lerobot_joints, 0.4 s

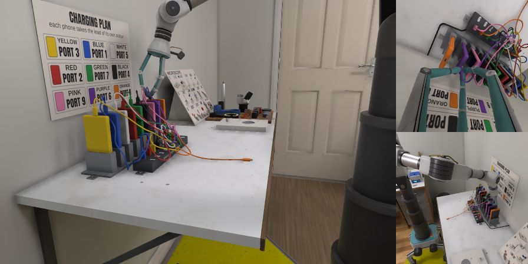R joints 89 48 -116 84 96 -46 -57, 681 -302 184, 21 20 -96, -3 98 20, 0, tips 0 -9 196, 3 3 199, -3 4 198. Torso joints 513. Base. Camera 214 562 286, 30 -92 -25, -95 -30 -2
{"j1.pos": 89.1, "j2.pos": 47.7, "j3.pos": -116.1, "j4.pos": 83.7, "j5.pos": 95.7, "j6.pos": -46.1, "j7.pos": -56.5, "grip.pos": 0, "thumb_x.pos": 0.0, "thumb_y.pos": -9.3, "thumb_z.pos": 195.5, "index_x.pos": 3.2, "index_y.pos": 3.3, "index_z.pos": 198.7, "middle_x.pos": -2.8, "middle_y.pos": 3.8, "middle_z.pos": 198.3, "t1.pos": 513.4, "forward.pos": 0.0, "left.pos": 0.0, "turn_left.pos": 0.0}

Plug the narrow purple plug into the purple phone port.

{"j1.pos": 88.0, "j2.pos": 46.5, "j3.pos": -115.0, "j4.pos": 80.8, "j5.pos": 98.7, "j6.pos": -48.2, "j7.pos": -60.8, "grip.pos": 38, "thumb_x.pos": 0.0, "thumb_y.pos": 22.9, "thumb_z.pos": 180.6, "index_x.pos": -41.8, "index_y.pos": -24.3, "index_z.pos": 166.1, "middle_x.pos": 41.4, "middle_y.pos": -23.9, "middle_z.pos": 166.7, "t1.pos": 513.1, "forward.pos": -0.2, "left.pos": 0.0, "turn_left.pos": 0.0}
